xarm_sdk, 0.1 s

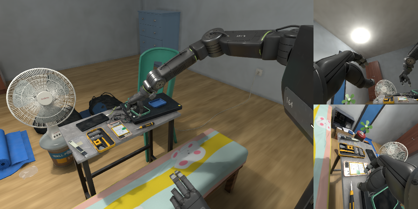R 618 -341 100, 3 5 -100, 100 5 3, 20, tips 13 16 105, 13 61 105, 5 36 62, -8 34 55, -18 33 50. L 399 82 180, 53 -82 -19, -42 -7 -90, 41, tips 12 -13 105, 20 -66 106, 5 -66 105, -8 -34 55, -18 -33 50. Camera 416 414 602, 11 -86 -50, -99 -13 0
right.set_servo_cartesian([618.1, -341.2, 100.2, 178.3, -3.0, 92.8])
right.set_gripper_position(212)
right.move_thumb(12.9, 15.8, 104.6)
right.move_index(12.9, 60.9, 105.3)
right.move_middle(4.7, 36.1, 62.3)
right.move_ring(-8.2, 33.7, 55.0)
right.move_little(-17.5, 33.2, 49.8)
left.set_servo_cartesian([398.6, 82.0, 179.5, -101.6, -22.7, -142.5])
left.set_gripper_position(430)
left.move_thumb(12.4, -12.6, 104.7)
left.move_index(19.8, -65.8, 105.5)
left.move_middle(5.1, -66.2, 105.2)
left.move_ring(-8.4, -33.9, 55.2)
left.move_little(-18.0, -33.1, 49.7)

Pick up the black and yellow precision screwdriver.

right.set_servo_cartesian([601.6, -353.7, 98.3, 178.1, -4.1, 81.3])
right.set_gripper_position(136)
right.move_thumb(12.9, 22.8, 103.6)
right.move_index(12.9, 54.9, 104.3)
right.move_middle(5.7, 36.1, 61.3)
right.move_ring(-8.2, 33.7, 54.0)
right.move_little(-18.1, 33.3, 49.1)
left.set_servo_cartesian([398.7, 82.2, 179.5, -101.7, -22.7, -142.5])
left.move_thumb(12.4, -12.7, 104.7)
left.move_ring(-8.4, -33.7, 55.2)
left.move_little(-17.5, -33.1, 48.9)
